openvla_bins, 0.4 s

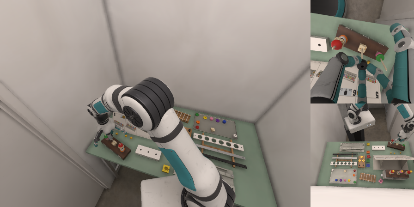R -280 196 790, -1 70 72, -46 -64 62, 19, tips 0 -16 146, 89 -29 145, 11 14 146, -11 15 146, -89 -29 145. Base. Camera 877, 0 -70 -72

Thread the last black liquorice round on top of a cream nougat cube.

128 134 134 128 128 128 6 128 128 128 128 128 128 128 128 128 128 128 128 128 128 128 128 128 128
